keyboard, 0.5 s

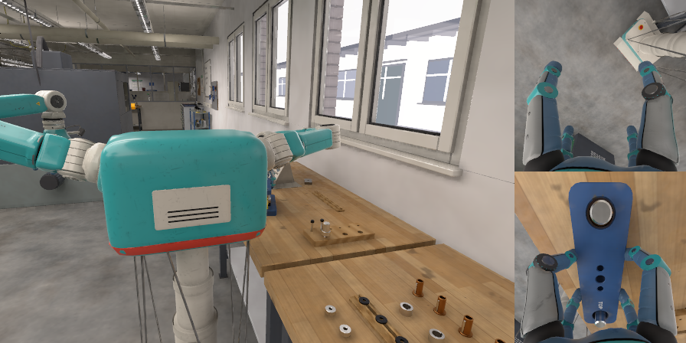R 38 416 1318, 0 100 0, 70 0 -71, 77, tips 0 -45 123, 46 0 123, 0 46 123, -45 0 123. L -665 251 980, 0 100 0, 96 0 30, 126, tips 0 73 123, 73 0 123, 0 -73 123, -73 0 123. Base. Camera 529, 0 26 97, 100 -1 0

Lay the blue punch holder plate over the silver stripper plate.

R> f12 x15
